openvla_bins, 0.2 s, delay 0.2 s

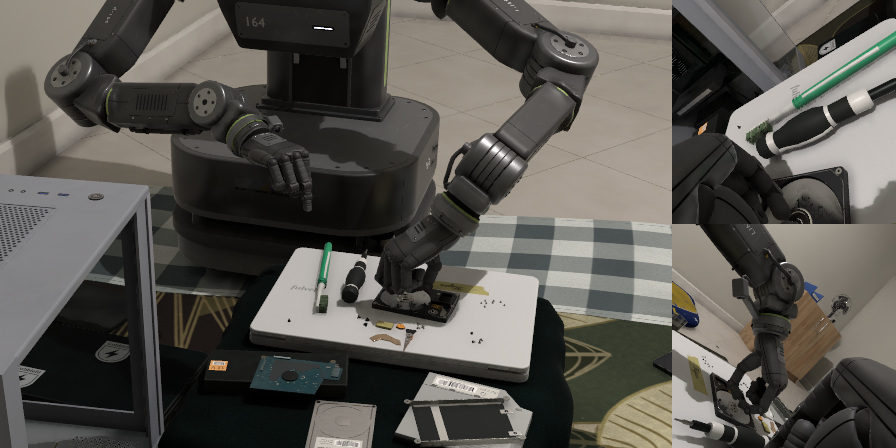R -42 -27 1420, 34 94 1, 59 -21 -78, 0, tips 18 37 67, 15 39 104, 5 36 62, -8 34 56, -19 32 50. L 91 94 1336, -2 91 42, 97 -8 22, 0, tips 15 -31 89, 16 -47 90, 5 -37 62, -8 -34 55, -18 -33 50. Camera 891, 2 -90 -43

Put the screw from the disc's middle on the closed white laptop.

128 128 128 128 128 128 0 128 128 128 128 128 128 128 128 128 128 128 128 128 128 128 128 130 128 128 128 128 7 128 128 128 128 128 128 128 128 128 128 128 128 128 128 128
